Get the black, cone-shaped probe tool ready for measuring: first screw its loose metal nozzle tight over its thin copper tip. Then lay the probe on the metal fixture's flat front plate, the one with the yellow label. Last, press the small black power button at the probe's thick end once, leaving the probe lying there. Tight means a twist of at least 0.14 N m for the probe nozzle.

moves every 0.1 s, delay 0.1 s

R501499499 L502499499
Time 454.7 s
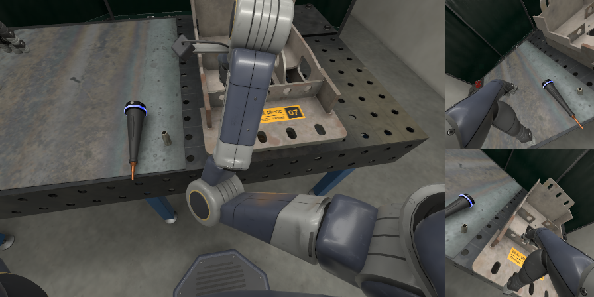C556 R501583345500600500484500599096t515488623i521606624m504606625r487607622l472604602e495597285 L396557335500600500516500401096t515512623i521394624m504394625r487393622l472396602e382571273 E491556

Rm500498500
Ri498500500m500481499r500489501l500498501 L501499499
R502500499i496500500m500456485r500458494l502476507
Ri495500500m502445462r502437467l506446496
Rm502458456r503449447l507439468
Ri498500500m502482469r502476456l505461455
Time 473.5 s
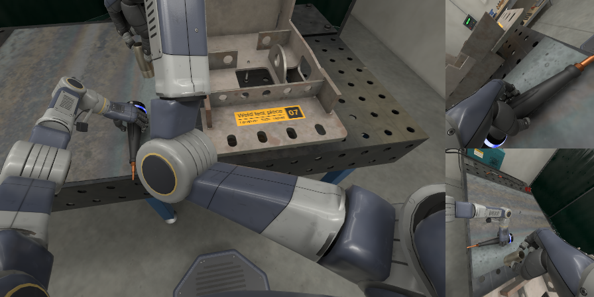C556 R462557342500600500419500559010t516530624i516565625m506545563r490543556l478542551e486566284 L417653371498599512401500485042t516480624i520425625m504423625r487420621l473413610e413587293 E491556

hold
hold
Rt501517495
hold
hold
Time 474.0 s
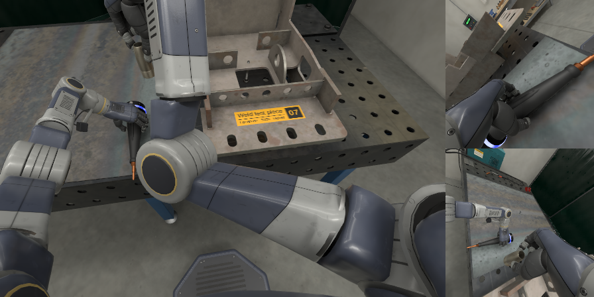C556 R462557342500600500419500559010t516530624i516565625m506545563r490543556l478542551e486566284 L417653371498599512401500485042t516481624i520425625m503423625r488420621l473413610e413587293 E491556

hold
Lt502458484
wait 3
L502493497
L502489497
L502485496t501458484
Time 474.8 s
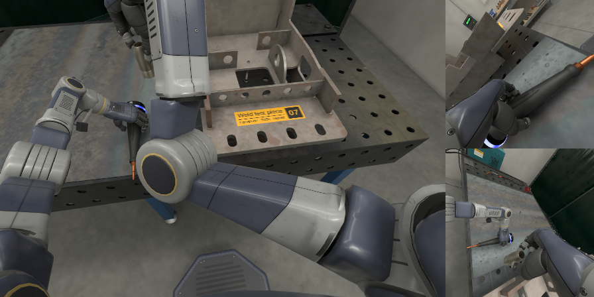C556 R462557342500600499419500559010t516530624i516565625m506545563r490543556l478542551e486566284 L417652371498599512401500485042t516481624i520425625m503423625r488420621l473413610e413588293 E491556

L503482495
L503481495500499499500
L503479494499497497500
L503480494499497496500
L504483495499497496500e494497497
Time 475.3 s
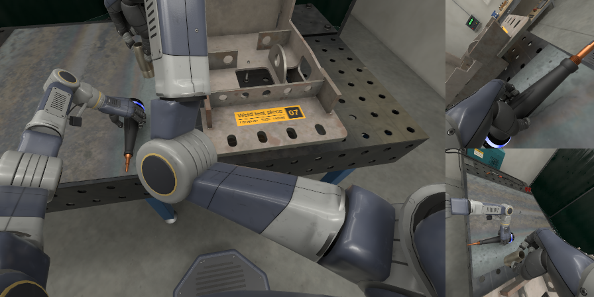C556 R463557342500600499419500559010t516530624i516565625m506545563r490543556l478542551e486566284 L418644369500599511401502483041t516481624i520426625m503423625r488420621l473413610e409589289 E491556

L504487496499497497500
L503490496t500458484i501525494r500506500
L503493497
hold
hold
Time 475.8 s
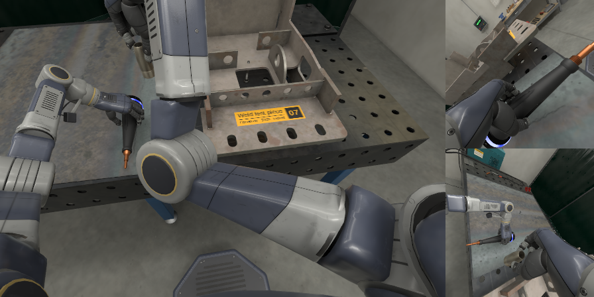C556 R463557342500600499419500559010t516530624i516565625m506545563r490543556l478542551e486566284 L419639368504600509402506479041t516481624i522427625m503423625r488420622l473413610e406590287 E491556

hold
hold
hold
L502496497
L503496497
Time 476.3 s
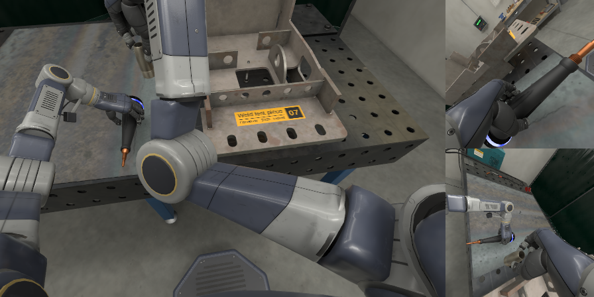C556 R463557342500600499419500559010t516530624i516565625m506545563r490543556l478542551e486566284 L419639368504600509402506479041t515481624i522428625m504423625r488420622l473413610e406590287 E491556

hold
hold
L502496498499499499500
L502494498497498499500
L503492498495497499500
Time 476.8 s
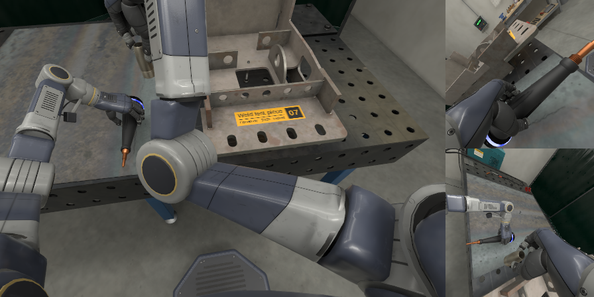C556 R463557342500600499419500559010t516530624i516565625m506545563r490543556l478542551e486566284 L420639367504600508402506479041t515481624i522428625m504423625r488420622l473413610e406590287 E491556

L503492498495495499500
L503492498495494499500
L502492497494493499500
L503491497493492498500
L504490497493492498500
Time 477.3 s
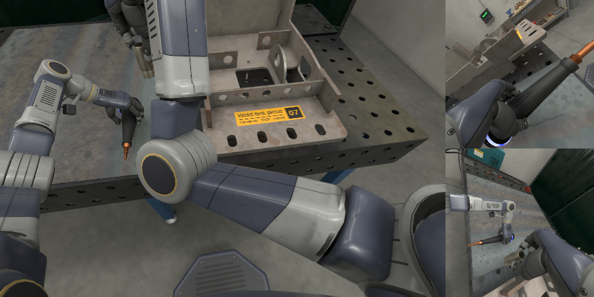C556 R463557342500600499419500559010t516530624i516565625m506545563r490543556l478542551e486566284 L420636367507600497405506469041t515481624i522428625m504423625r488420622l473413610e407587289 E491556

L505490496494492498500
L505491495493491497500
L505491495493490497500
L505491495493490496500
L506491495492490496500
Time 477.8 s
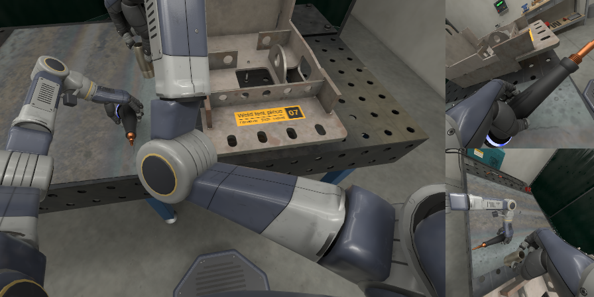C556 R463557342500600499419500559010t516530624i516565625m506545563r490543556l478542551e486566284 L422633365514598485412505452041t515481624i522428625m504423625r488420622l473413610e407587288 E491556

L507490495492490495500i498522493m502514497r500507498
L508490494493489495500
L508492493493489495500
L508493493493489494500
L508492492493488493500e495508491
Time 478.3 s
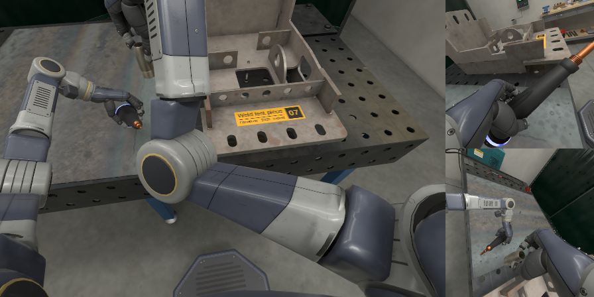C556 R463557342500600499419500559010t516530624i516565625m506545563r490543556l478542551e486566284 L426629362528592474424504435040t514481624i521428625m505423625r487420621l473413610e405590286 E491556

L509493491493488493500e495510489
L510494491493488493500e498513488
L512495491493488492500t504458484m500513497r501507499e500515487
L512495491494488492500e500516486
L513496491495488492500
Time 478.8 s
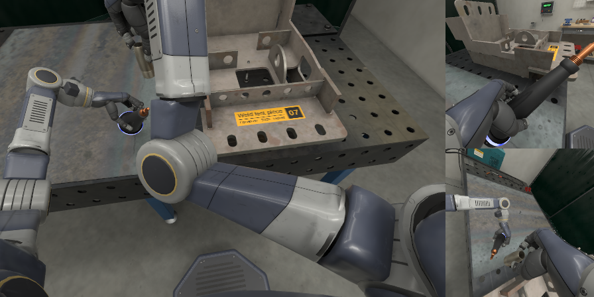C556 R463557342500600499419500559010t516530624i516565625m506545563r490543556l478542551e486566284 L432626358547583470442503419040t514480624i521428625m505423625r487420621l473413610e404598279 E491556

L512497490495487491500
L513497490495487491500
L513497491496488491500
L514498491496488491500
L514498490496488490500
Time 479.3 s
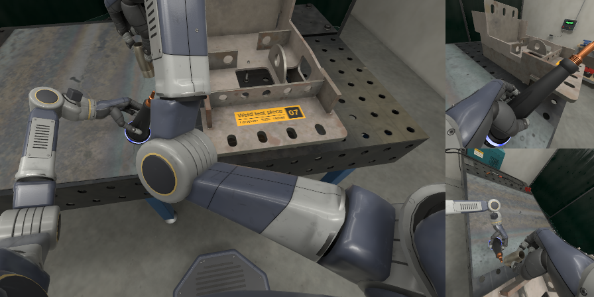C556 R463557342500600499419500559010t516530624i516565625m506545563r490543556l478542551e486566284 L440625353569569477466503406040t514480624i521428625m505423626r487420621l473413610e407612266 E491556

L514499490497488490500
L514500490498488491500t505458484i499523493
L514500490499488491500
L514500491499488491500
L514501491499488491500
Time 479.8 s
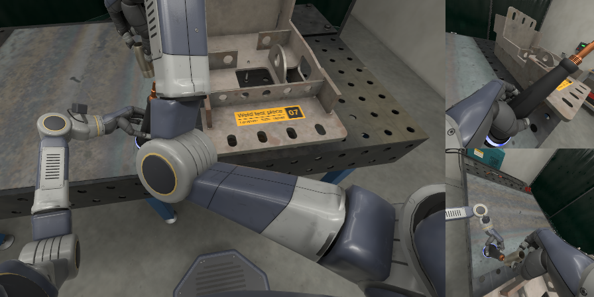C556 R463557342500600499419500559010t516530624i516565625m506545563r490543556l478542551e486566284 L447625349583554491487502401040t514480624i521428625m505423626r487420621l473413610e415621255 E491556

L514500491499489491500
L513500492500489492500
L512500492500489493500t506458484
L512500492500490493500
L512499493501490493500
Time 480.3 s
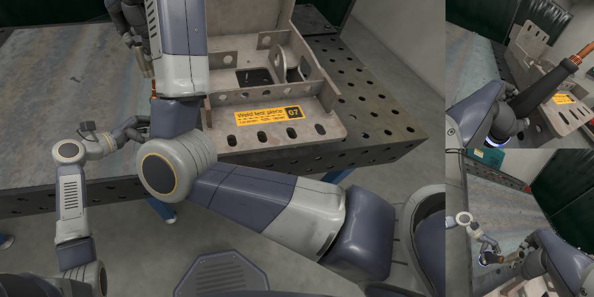C556 R458555343500600499419500559010t516530624i516565625m506545563r490543556l478542551e482565285 L450625347591540510511501401040t514480624i521428625m505423626r487420621l473413610e426629244 E491556

L511499494501490493500
L511500494501490494500
L511500494502491494500
L510500495502492495500
L509500496501492496500
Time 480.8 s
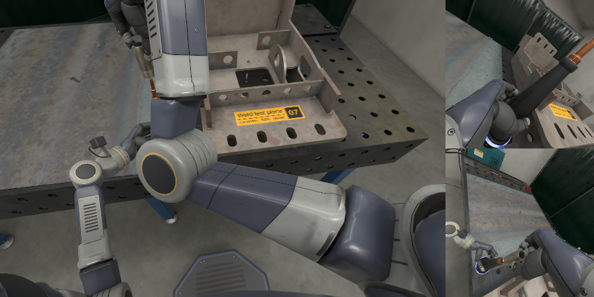C556 R458555343500600499419500559010t516530624i516565625m506545563r490543556l478542551e482565286 L455625345592527529530500404040t515480624i521428625m505424626r487420621l473413610e441632234 E491556

L509499496501492497500
L508499496501492499500
L506498496500493500500
L505498496500494500500
L505498497500494500500
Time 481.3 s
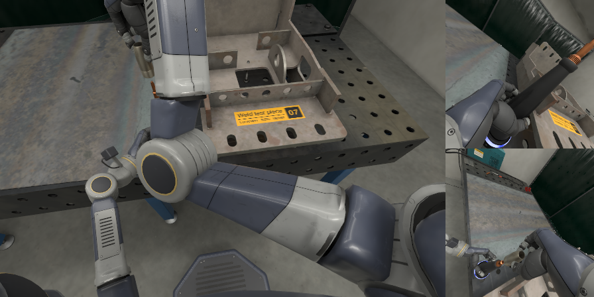C556 R458555343500600499419500559010t516530624i516565625m506545563r490543556l478542551e482565286 L459625344588522543544500410040t515480624i521428625m505424626r487421621l473413610e452631227 E491556

hold
hold
hold
L500499498
hold
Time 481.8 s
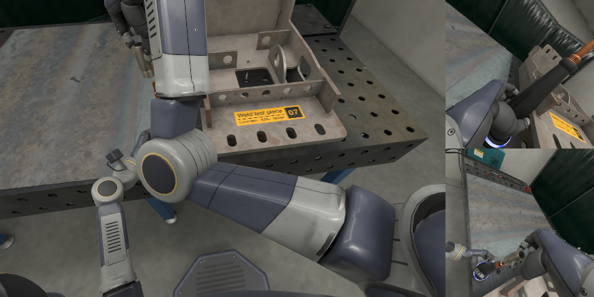C556 R458555343500600499419500559010t516530624i516565625m506545563r490543556l478542551e482565286 L459625344585522547548500413040t515480624i521428625m505424625r487421621l473413610e455631224 E491556

R502500498
R502501499
R502503499
R502504499 L501498499t506458484m499513496
R502504499
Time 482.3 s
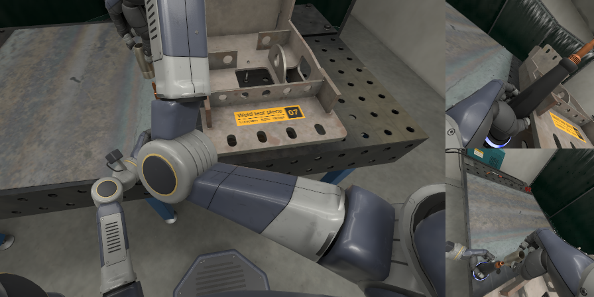C556 R458556343500600499419500559010t516530624i516565625m506545563r490543556l478542551e482566286 L459625343585522547548500413040t515480624i521428625m505424625r487421621l473413610e456630224 E491556

R502504499
R502505499
R501505499
R501504499
R502504499
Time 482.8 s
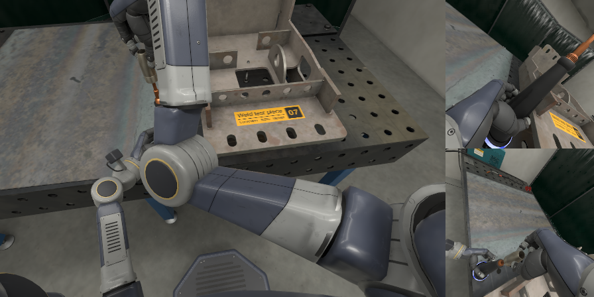C556 R458559344500600500419500559010t516530624i516565625m506545563r490543556l478542551e483568285 L459625343585522547548500412039t517480624i521428625m504424625r488422621l473413610e456630224 E491556

R502505499
R502505499
R501505499e499502497 Lt503458484m501512496
R501499498e501500502 L501498499
R502497498e502500504
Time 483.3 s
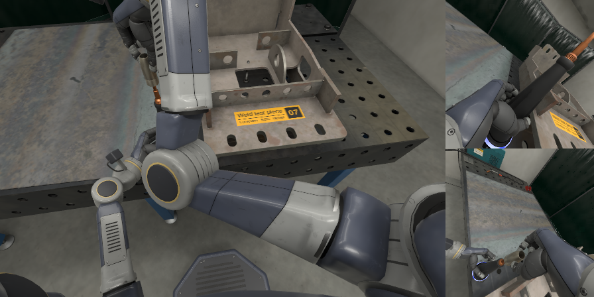C556 R458562344499600500419500559010t516530624i516565625m506545563r490543556l478542551e482570284 L459625343585522547548500412039t516480624i520428625m504424625r488422621l473413610e456630224 E491556

Re501500502
hold
hold
hold
R501498499
R501497499
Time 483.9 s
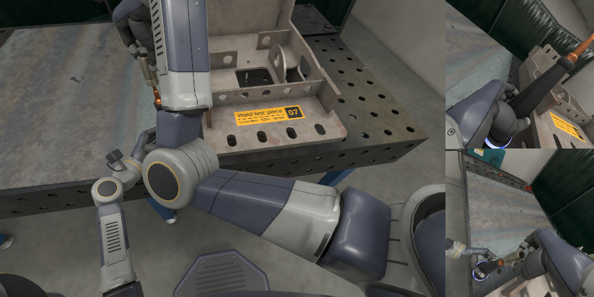C556 R459561344500600500419500559010t516530624i516565625m506545563r490543556l478542551e483570285 L459625344585522547548500412039t516480624i521428625m504424625r488422621l473413610e456631224 E491556

R501496500
R501496500
R500497500
R500498501
R500498502t501517495i502483495 Lt502458484
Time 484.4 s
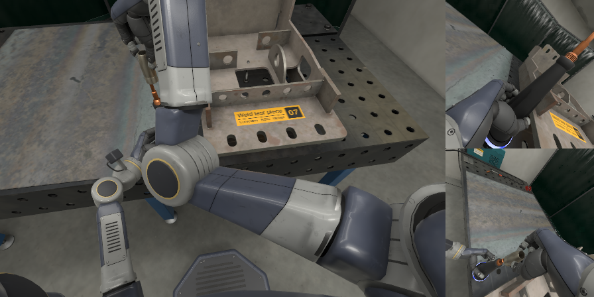C556 R458560344500600499419500559010t516530624i516565625m506545563r490543556l478542551e483569286 L459625344585522547548500412039t516480624i521428625m504424625r488422621l473413610e456631224 E491556

R500499501
hold
hold
hold
hold
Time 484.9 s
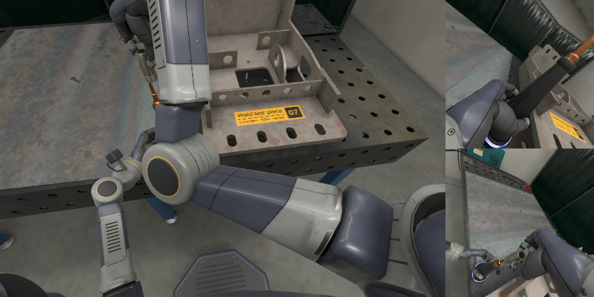C556 R458560345500600499419500559010t515530624i515565625m506545563r490543556l478542551e483568286 L459625343585522547548500412039t514480624i521428625m504424625r488421621l473413610e456631224 E491556

hold
hold
hold
hold
hold
hold
hold
hold
hold
Lt505459484
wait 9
R501499498
R499499496
R498499495
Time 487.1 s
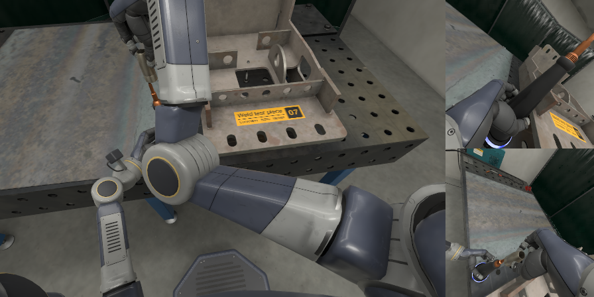C556 R457560345500600499419500559010t515530624i515565625m506545563r490543556l478542551e483568286 L459625344585522547548500412039t515480624i521428625m504424625r488421621l473413610e456631224 E491556

R499500495
R500501496
R500501498
R501501499
R502502499
